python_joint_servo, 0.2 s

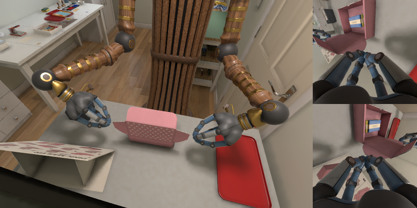R joints -3 14 29 85 37 -111 -64, 607 -237 174, 3 71 -71, 64 52 56, 0, tips 0 -9 180, 8 1 179, -2 9 180, -10 -1 179. L joints 30 6 -16 93 47 -101 -51, 592 180 174, 9 -70 -71, -68 48 -56, 0, tips 0 7 179, 11 1 180, 1 -7 180, -10 -1 179. Torso joints 616. Base. Camera 948 48 751, -65 -11 -75, -20 98 3
right.servo_j([-0.049, 0.238, 0.514, 1.482, 0.654, -1.946, -1.125])
right.gripper.move(0.000)
right.move_thumb(0.000, -0.009, 0.180)
right.move_index(0.008, 0.001, 0.179)
right.move_middle(-0.002, 0.009, 0.180)
right.move_ring(-0.010, -0.001, 0.179)
left.servo_j([0.521, 0.111, -0.273, 1.616, 0.827, -1.763, -0.892])
left.gripper.move(0.000)
left.move_thumb(0.000, 0.007, 0.179)
left.move_index(0.011, 0.001, 0.180)
left.move_middle(0.001, -0.007, 0.180)
left.move_ring(-0.010, -0.001, 0.179)
torso.move(0.616)
base.move(0.000, 0.000, 0.000)

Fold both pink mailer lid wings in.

right.servo_j([-0.068, 0.229, 0.507, 1.493, 0.664, -1.931, -1.103])
right.move_thumb(0.000, 0.024, 0.156)
right.move_index(-0.035, 0.000, 0.144)
right.move_middle(0.000, -0.035, 0.144)
right.move_ring(0.030, 0.000, 0.145)
left.servo_j([0.505, 0.108, -0.283, 1.622, 0.826, -1.746, -0.872])
left.move_thumb(0.000, -0.023, 0.156)
left.move_index(-0.032, 0.000, 0.143)
left.move_middle(0.000, 0.035, 0.142)
left.move_ring(0.033, 0.000, 0.144)
